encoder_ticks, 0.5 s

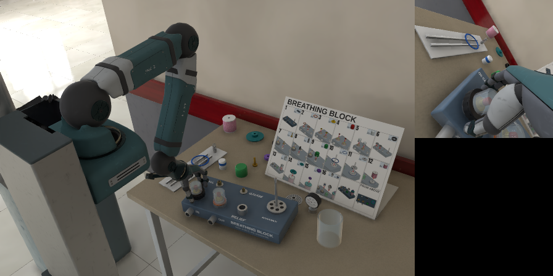R joints -3 78 133 -71 -16, 368 21 75, 8 -17 -98, 96 27 3, 67, tips 15 5 124, 21 88 125, 4 87 125. Torso joints 904. Base. Camera -354 -816 996, 58 61 -54, 66 -74 -12
2015,2937,3564,1236,1863,67,15,5,124,21,88,125,4,87,125,904,0,0,2048

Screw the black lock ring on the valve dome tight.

1973,3021,3555,1052,1559,67,15,6,124,21,88,125,4,88,125,904,0,0,2048
